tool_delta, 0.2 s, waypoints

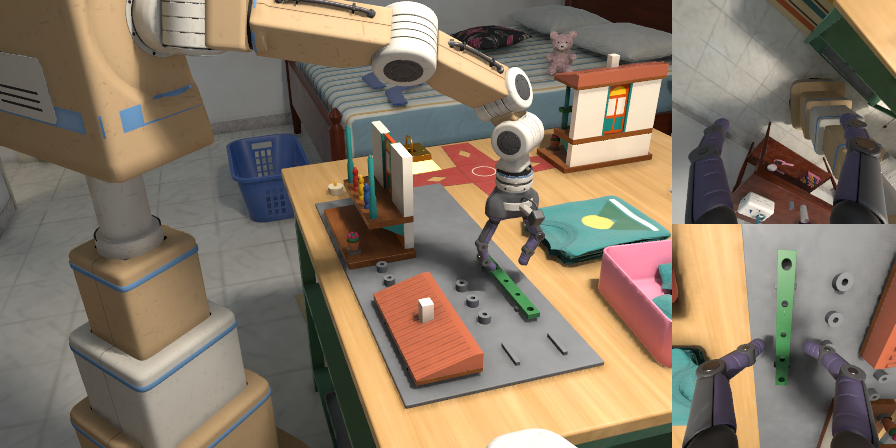R 264 606 953, -1 100 0, -97 -1 -22, 44, tips 0 -30 146, 0 30 147. L -469 348 1526, 0 100 0, 79 0 -61, 126, tips 0 75 146, 0 -74 147. Base. Camera 1457, -3 47 88, 100 7 0

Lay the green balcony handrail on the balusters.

R500498505501500500499t500500500i500500500 L500500500500500500500 B500500500
